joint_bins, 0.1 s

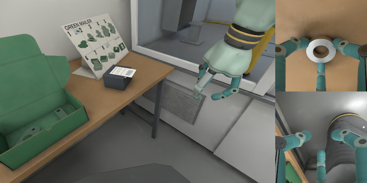R joints 117 57 -76 124 -112 132 29, 368 -253 168, 16 6 -99, -98 9 -15, 44, tips 0 -30 146, 26 15 147, -26 15 146. L joints 135 95 -117 108 -140 137 17, 311 547 15, 0 0 -100, 58 81 0, 48, tips 0 32 146, 28 -16 146, -28 -16 145. Torso joints 177. Base. Camera 108 -13 405, 77 -13 -62, -17 -99 0

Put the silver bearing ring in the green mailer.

128 128 128 128 128 128 128 78 128 128 128 128 128 128 128 128 128 128 126 131 127 127 133 126 61 128 128 128 128 128 128 128 128 128 128 128 128 128
